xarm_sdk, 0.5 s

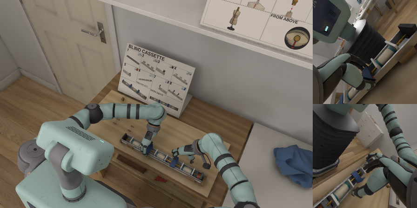R 440 -202 126, -1 0 -100, -21 98 0, 60, tips 13 3 105, 18 76 105, 3 75 105. L 439 -19 52, -5 -12 -99, 100 3 -5, 40, tips 13 -12 105, 18 -65 105, 3 -65 105. Base. Camera -39 -340 1128, 54 31 -78, 50 -87 0
right.set_servo_cartesian([439.6, -202.4, 126.5, -180.0, -0.6, -167.6])
right.set_gripper_position(636)
right.move_thumb(12.9, 2.6, 104.6)
right.move_index(18.0, 75.6, 105.5)
right.move_middle(3.3, 75.5, 105.2)
left.set_servo_cartesian([439.1, -18.5, 52.4, -176.8, 6.8, 91.9])
left.set_gripper_position(423)
left.move_thumb(13.1, -12.1, 104.6)
left.move_index(17.8, -64.7, 105.2)
left.move_middle(3.3, -64.9, 105.3)
base.move(0.0, 0.0, 0.0)

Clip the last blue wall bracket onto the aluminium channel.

right.set_servo_cartesian([440.0, -202.5, 126.4, -179.9, -0.6, -167.6])
right.set_gripper_position(637)
right.move_thumb(12.9, 1.9, 104.6)
right.move_index(17.9, 76.0, 105.4)
right.move_middle(3.4, 76.4, 105.2)
left.set_servo_cartesian([439.2, -17.1, 58.1, -176.7, 6.7, 91.9])
left.set_gripper_position(266)
left.move_thumb(14.0, -38.1, 98.7)
left.move_index(17.3, -48.7, 102.2)
left.move_middle(3.7, -54.0, 102.5)
base.move(0.0, -0.2, 0.0)
